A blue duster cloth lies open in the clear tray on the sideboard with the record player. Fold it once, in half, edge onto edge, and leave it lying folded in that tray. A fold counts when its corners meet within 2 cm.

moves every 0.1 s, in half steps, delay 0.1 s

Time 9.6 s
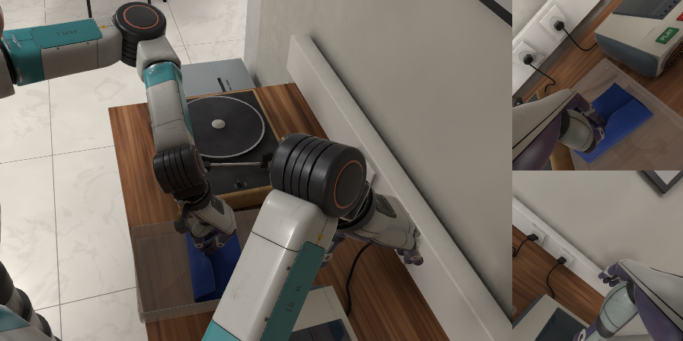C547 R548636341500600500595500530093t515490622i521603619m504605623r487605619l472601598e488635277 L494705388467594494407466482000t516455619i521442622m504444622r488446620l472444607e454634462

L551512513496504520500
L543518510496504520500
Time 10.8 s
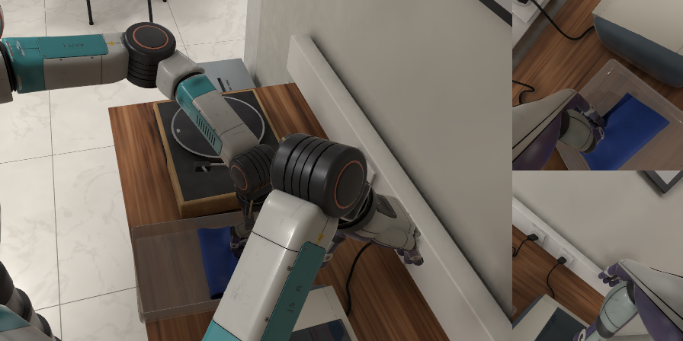C547 R548636341500600500595500531093t515490622i521603619m504605623r487605619l472601598e488635277 L508711391443582492419442490000t516455619i521442622m504444622r488446620l472444607e460640452

L512498503
L508498503
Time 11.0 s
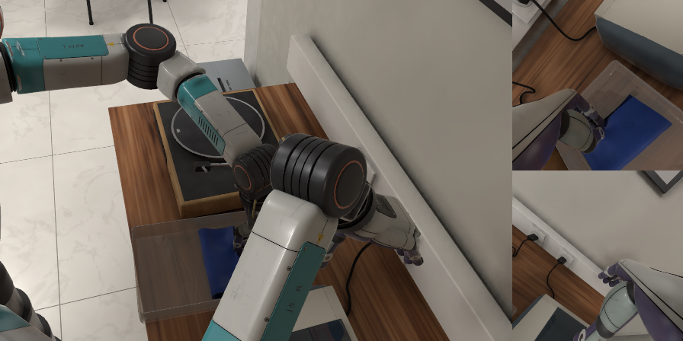C547 R548636341500600500595500531093t515490622i521603619m504605623r487605619l472601598e488635277 L509711392443582492419442490000t516455619i521442622m504444622r488446620l472444607e460640452

Lt501492496i499508498m500501499r500498500l500498500
Lt500505501i499500500m500496500r500493500l500495500
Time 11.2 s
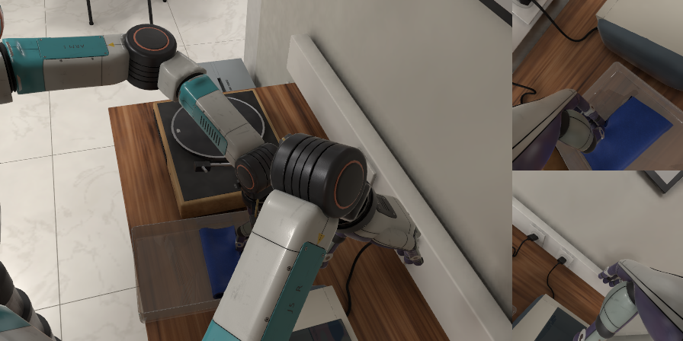C547 R548636341500600500595500530093t515490622i521603619m504605623r487605619l472601598e488635277 L510711392443582492419442490000t516455619i521442622m504444622r488446620l472444607e460640451

L500500500t499513503i500495501m500492501r500491500l500493500
Lt499515503i500494501m500493501l500494500
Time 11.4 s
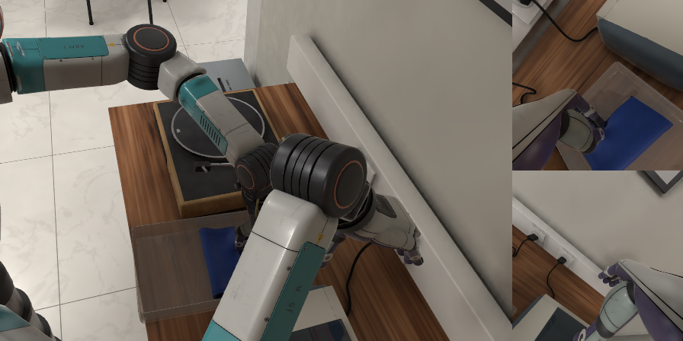C547 R548636341500600500595500531093t515490622i521603619m504605623r487605619l472601598e488635277 L510711392443582492419442490000t516457619i520442622m504441622r488442620l472441608e460640451

Lm500495501r500495500l501495500
Lt500504500l500496500
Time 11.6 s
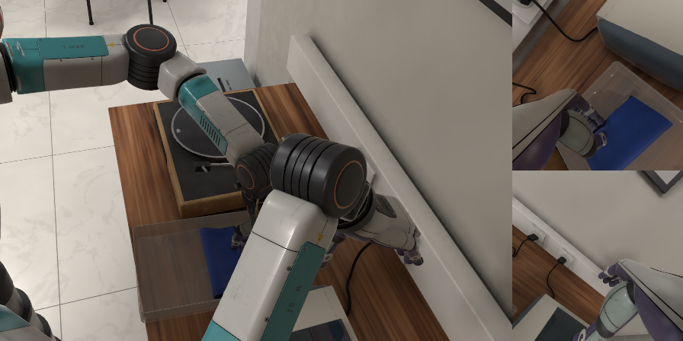C547 R548636341500600500595500530093t515490622i521603619m504605623r487605619l472601598e488635277 L510711392443582492419442490015t515467622i521437623m504437623r488438620l472437608e460640451

Lm500498500l500497500
L500498500
L504490502502498498500
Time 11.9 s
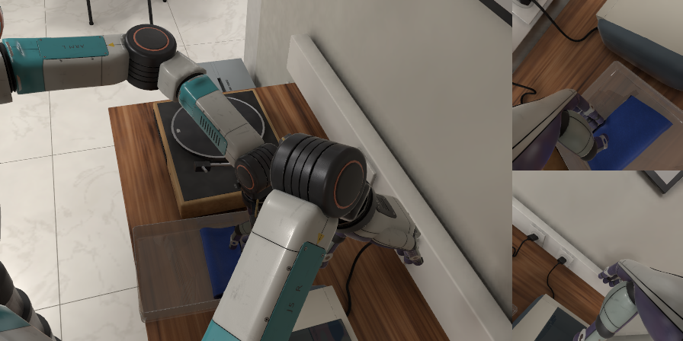C547 R548636341500600500595500531093t515490622i521603619m504605623r487605619l472601598e488635277 L510711392443582492419442490018t515469622i521436623m504436623r488436620l472434608e460640451

L510482503502498496500t500500501
L515470505501498494500m500500501
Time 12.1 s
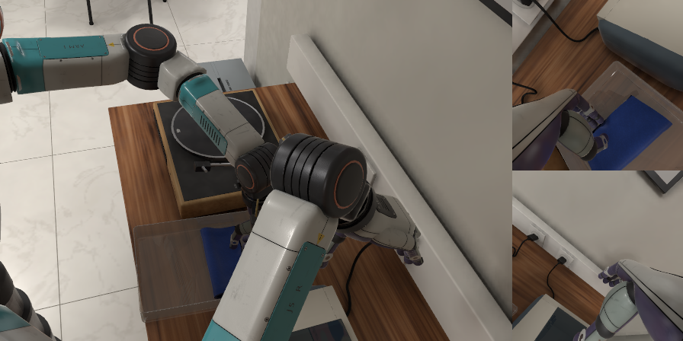C547 R548636341500600500595500531093t515490622i521603619m504605623r487605619l472601598e488635277 L511710392443582492419443489018t515469621i521436623m504435623r488435620l472434608e460639451

L515456507501496490500t500502500i500498500m500497501r500498500l500498500
L513440509503494486500t500506500i500494500m500494500r500494500l500494500
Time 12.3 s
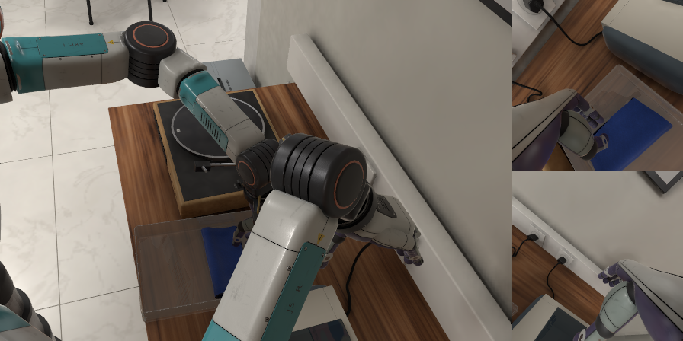C547 R548636341500600500595500531093t515490622i521603619m504605623r487605619l472601598e488635277 L512707393445583492417445488019t515469622i521436623m504435623r488435620l472434608e460638452

L509428511503494486500t500509500i500491500m500492500r500491500l500491500
L504418516502494484500t500511500i500489500m500491500r500490500l500490499e488450525
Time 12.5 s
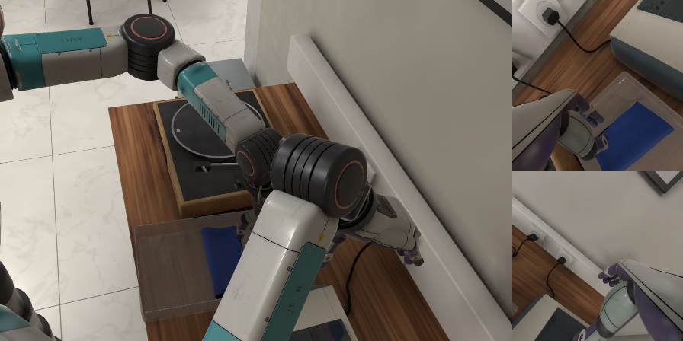C547 R548636341500600500595500531093t515490622i521603619m504605623r487605619l472601598e488635277 L514701394450586492415450485023t515471622i521434623m504432623r488433620l472431608e459634454

L496414522504492482500i500492500m500493500r500492500l500493499e481444532
L487416531504492482500l500496499e474448539
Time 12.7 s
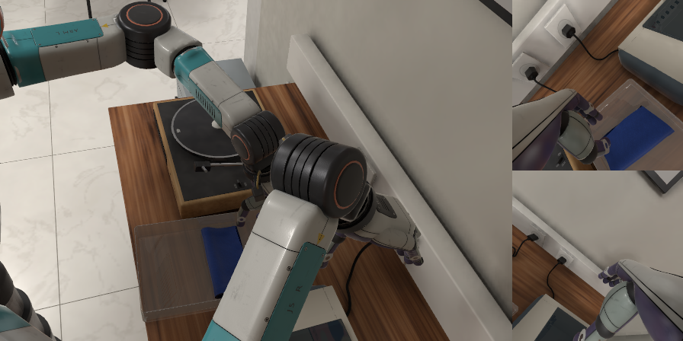C547 R548636341500600500595500530093t515490622i521603619m504605623r487605619l472601598e488635277 L515692396456589492412455483036t515478622i521427624m504426623r488426620l472424608e458629456

L482420538504494482500i500499499e466450543
L478438542505494485500
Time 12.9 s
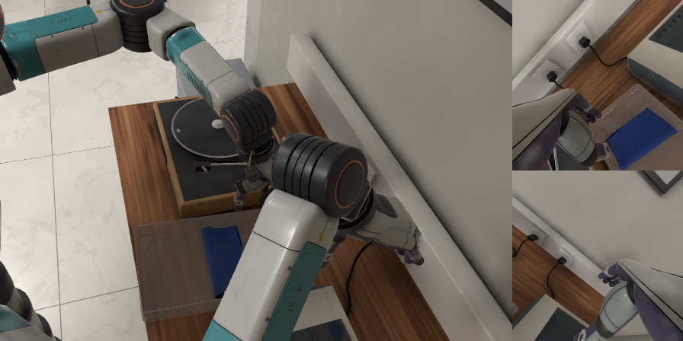C547 R548636341500600500595500531093t515490622i521603619m504605623r487605619l472601598e488635277 L514683399463593492410463479044t515482622i521423624m504423623r488422620l472421607e455623461

L480452542503494488500
L482472538501496490500
